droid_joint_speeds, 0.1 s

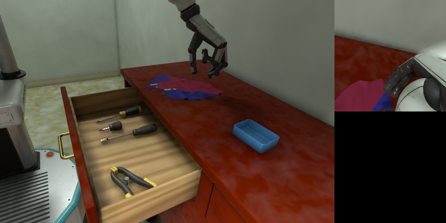R joints -76 49 54 -30 54 15, 276 789 847, -4 -6 -100, 58 81 -7, 37, tips 22 37 177, 33 96 178, 9 96 177, -14 57 94, -30 55 84. Torso joints 380. Camera 851 318 1111, -74 42 -52, 47 88 5

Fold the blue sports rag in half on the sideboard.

[0.04, 0.69, -0.86, 0.10, -0.07, -0.23, 0.72, 0.000, 0.000, 0.000, 0.000, 0.000, 0.000, 0.000, 0.000, 0.000, 0.000, 0.000, 0.000, 0.000, 0.000, 0.000, 0.000]
